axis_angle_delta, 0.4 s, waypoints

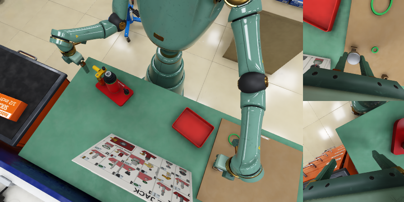R 461 -304 50, 0 0 -100, 0 100 0, 110. L 479 561 77, 0 0 -100, -17 99 -1, 37. Base. Camera 660 321 853, -30 -21 -93, -58 81 1

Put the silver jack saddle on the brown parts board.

right position: 0.0 0.0 0.0
left position: 0.1 0.0 -0.3; rotation: 0.81 -0.33 0.49 0.1; gripper: 3.3
base: 0.0 0.0 0.0
